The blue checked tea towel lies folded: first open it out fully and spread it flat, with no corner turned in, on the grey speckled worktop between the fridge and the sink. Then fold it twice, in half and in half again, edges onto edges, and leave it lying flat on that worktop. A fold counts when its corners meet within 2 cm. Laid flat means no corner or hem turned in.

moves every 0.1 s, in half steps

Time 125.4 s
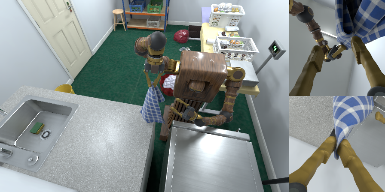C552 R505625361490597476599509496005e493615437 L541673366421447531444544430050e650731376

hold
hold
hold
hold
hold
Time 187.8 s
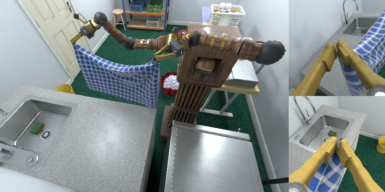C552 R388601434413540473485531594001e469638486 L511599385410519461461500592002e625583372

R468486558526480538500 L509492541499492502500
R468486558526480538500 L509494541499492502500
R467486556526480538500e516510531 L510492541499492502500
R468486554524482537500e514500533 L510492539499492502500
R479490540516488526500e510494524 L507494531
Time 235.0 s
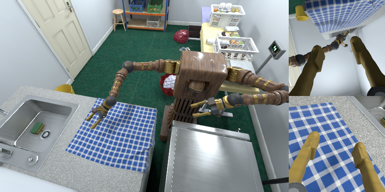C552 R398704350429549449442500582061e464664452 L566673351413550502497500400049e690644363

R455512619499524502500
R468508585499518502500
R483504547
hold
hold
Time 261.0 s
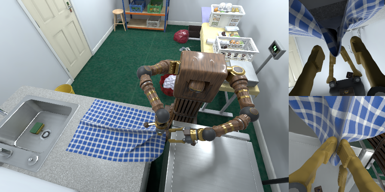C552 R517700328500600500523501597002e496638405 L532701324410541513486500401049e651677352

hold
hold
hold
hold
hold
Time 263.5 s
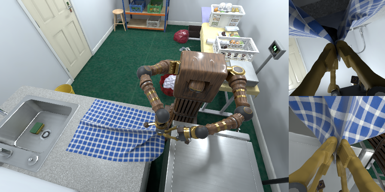C552 R517700328499600500523501597002e496638405 L523701328410541513484496401002e643677353

hold
hold
hold
hold
hold
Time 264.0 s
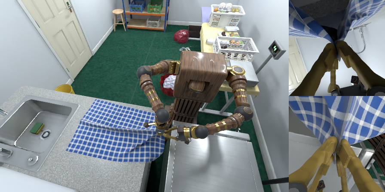C552 R517700328499600500523501597002e496638405 L523701328410541513484496401002e643677353

hold
hold
hold
hold
hold
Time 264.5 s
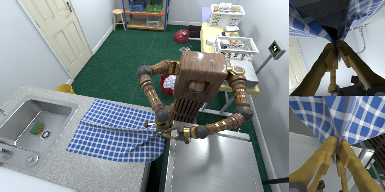C552 R517700328499600500523501597002e496638405 L523701328410541513484496401002e643677353

R501498504500500500519
R499496504500502500540
hold
R494490506500504500525 L503498503
R472460513
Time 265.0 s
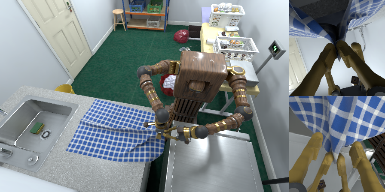C552 R517700328500600500524500597050e496637405 L523701328410541513484496401002e643677353

R445430519501500502500
R412434527499494511500
R391458533499488523500
R378482538499486532500e485506511
R374488539498484534500e479510513
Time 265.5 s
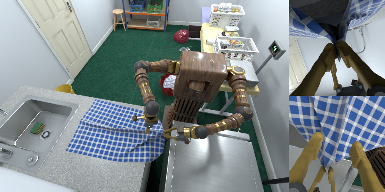C552 R499690333490599499519503598050e492633412 L523701328410541513484496401002e643677353

R373490541498484534500e477512513
R373490541499482536500e479512515
R372492539499482536500
R372492539499482536500
R372490539499482536500
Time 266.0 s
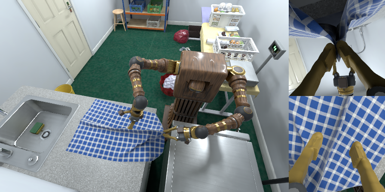C552 R469688341464593493503508600050e484634423 L523701328410541513484496401002e643677353

R374492539498484534500e479518515
R376502538500486534500e480524508
R378514538501490531500e480530504
R380524537501492531500e483532499
R380526539501492531497e482534497
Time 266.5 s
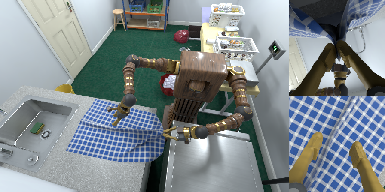C552 R443690348444582489492508599050e477637432 L523701328410541513484496401002e643677353

R380528539501492531500e484534496
R380528539501492531500e486534494
R382528538501492531500e487536491
R382526538501492531500e488536489
R382526538499492532500e489538485
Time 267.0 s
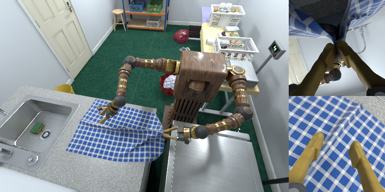C552 R417696354428569487485504599047e472644439 L523701328410541513484496401002e643677353

R380526539501492531500e492538481
R380526539501492531497e493542477
R388524538501492529500e496538472
R421516530500494521500
R460506519
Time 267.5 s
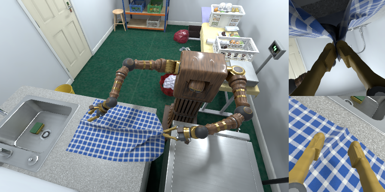C552 R395702360418554483479500598044e468651442 L523701328410541513484496401003e643677353

hold
hold
hold
hold
R502496508
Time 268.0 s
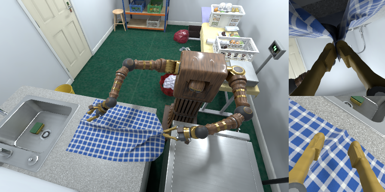C552 R394702361417553482479500598044e468652442 L523701328410541513484496401003e643677353

hold
hold
hold
hold
hold
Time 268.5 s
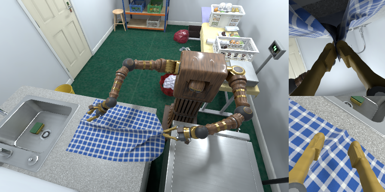C552 R394702360417553482479500598044e468651442 L523701328410541513484496401003e643677353

hold
hold
hold
hold
hold
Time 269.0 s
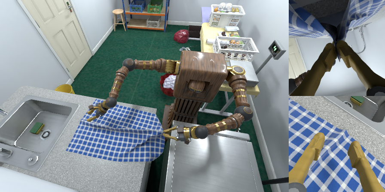C552 R394702360417553482479500598044e468651442 L523701328410541513484496401003e643677353

hold
hold
R483514505499506502500
R463532503499514504497
R448546499500518506500
R449550497500518506500
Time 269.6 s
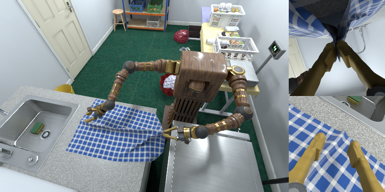C552 R389707360415552487485500599041e469654435 L523701327410541513484496401003e643677353

R466546500499512504500
R487542504
R500538506
R503534510500500500491
R505522509498500501500
